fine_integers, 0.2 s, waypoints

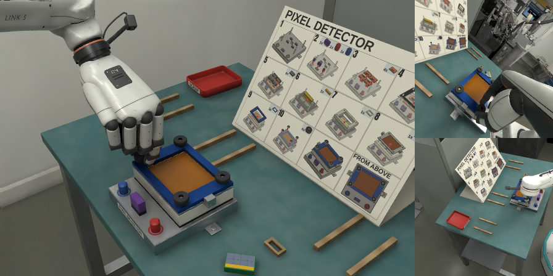R 491 8 95, -1 -1 -100, -10 -100 1, 11, tips 22 42 177, 23 84 179, 9 64 89, -14 61 79, -32 59 72. Base. Camera 68 -517 611, 61 52 -59, 64 -77 -2
49078,809,9464,31295,-1497,-84,1089,2216,4179,17657,2262,8394,17859,940,6401,8872,-1436,6121,7928,-3155,5926,7217,0,0,0

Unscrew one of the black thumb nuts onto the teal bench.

49040,871,9559,31287,1418,132,0,2097,5233,17391,2400,7444,17544,934,6420,8891,-1476,6082,7936,-3110,5922,7232,7,2,-1
